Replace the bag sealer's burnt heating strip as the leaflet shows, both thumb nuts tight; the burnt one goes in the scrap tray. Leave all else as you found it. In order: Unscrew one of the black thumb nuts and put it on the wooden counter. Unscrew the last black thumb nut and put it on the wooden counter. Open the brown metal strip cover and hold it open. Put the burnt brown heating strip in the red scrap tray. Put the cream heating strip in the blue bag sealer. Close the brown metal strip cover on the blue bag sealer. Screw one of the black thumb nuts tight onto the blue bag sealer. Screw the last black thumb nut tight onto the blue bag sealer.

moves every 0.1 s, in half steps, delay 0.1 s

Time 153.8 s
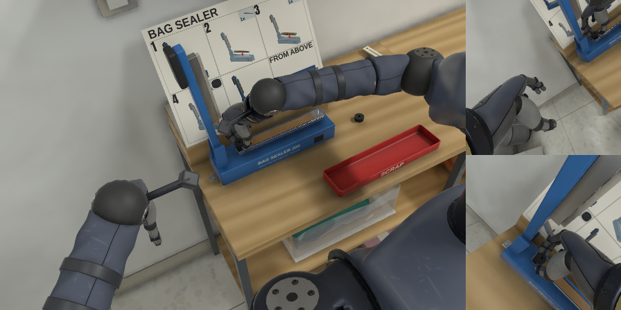C548 R484679421500600499455501589024t516528623i523567625m506567625r490540564l479539558e575634413 L443655352500600500541500409070t515496625i524411626m506411625r490460566l478461560e434620252

R499500498502582499500t499502501m500497501
R500498500502540499500t499503501i500497500l500500501
R502500499501484497500t500502499i500500499m500499499
R503500501499438498500t500505498i500498499m500497498r500500497l500500497e552494528
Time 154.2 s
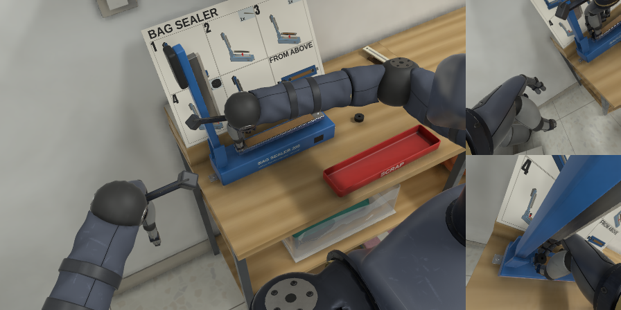C548 R483679421500600500486500599022t515529625i523565626m506565626r490540566l479539560e567633409 L443656352500600500541500409070t515496625i524411626m506411625r490460566l478461560e434621252

R503502501500408500500t500507498l501500497
R503500501500396500500t500508498i500497499m500497499r500500497
R502498499500394500500i499497499m500497499r500500497l501501497e571504526
R503500501499402503500t500504499i500498499m500498499r500500499l500500499e553492519
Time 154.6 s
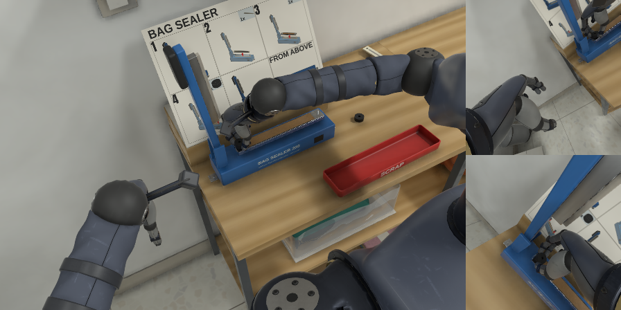C548 R484679421501600500420501561020t516530624i524565625m506565625r490540563l479539556e583634416 L443655352500600500541500409070t515496625i524411626m506411625r490460566l478461560e434620252

R501498502499420503500t500499500i500499500m500499500r500500501l500500501
R501498502501456502500t500498500i500501500m500501500
R500500500500510500500t499496500i500503500m500503500
R499500498498558501500t499497500e481506494
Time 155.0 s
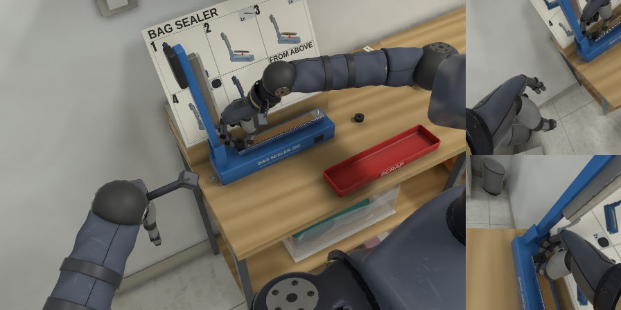C548 R484679421501600500406501534024t517528624i524567625m506566625r490540564l479539557e587633417 L443655352500600500541500409070t515496625i524411626m506411625r490460566l478461560e434621252

R499500498500590500500e461512486
R500500500500606500500t499500500i500499500m500499500r500500501l500500501
R497498499500610500500i500499500m500499500r500500502l500500502
R497498499502602499500t499504500i500497500m500496500
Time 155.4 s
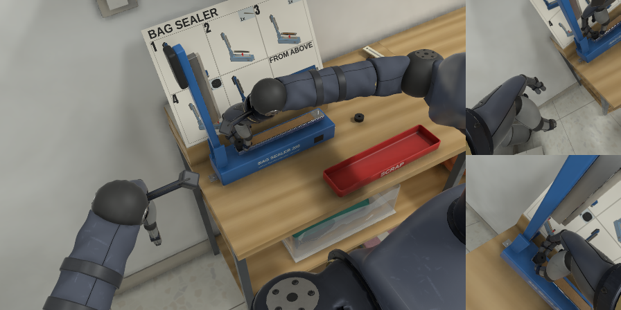C548 R484679421500600499453501588026t515527624i524567625m506567625r490540565l479539558e576635413 L443655352500600500541500409070t515496625i524411626m506411625r490460566l478461560e434621252

R499500498502582499500i500497501e431486465
R499500498502556499500i500497500e453474474
R500498500502526499500t501500500i500501500m500499500
Rt501504499i499500499m500498499r500500499l500500499
